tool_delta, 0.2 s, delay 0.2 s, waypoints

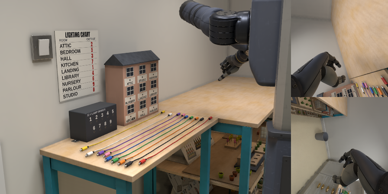R 852 228 1327, 68 70 -22, 31 0 95, 30, tips 15 16 124, 15 78 125, 6 44 74, -9 40 66, -21 39 60. L 360 229 1484, -69 69 22, -30 0 -95, 17, tips 15 -25 125, 15 -69 125, 6 -44 74, -10 -40 66, -21 -39 60. Base. Camera 1199, 0 21 98, 100 1 0

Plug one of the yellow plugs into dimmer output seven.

R501499499500500500499t500500501i499500500m500500500l500500500 L499503501500501500499t500500500i500500500m500500500r500500500l500500498 B500500663
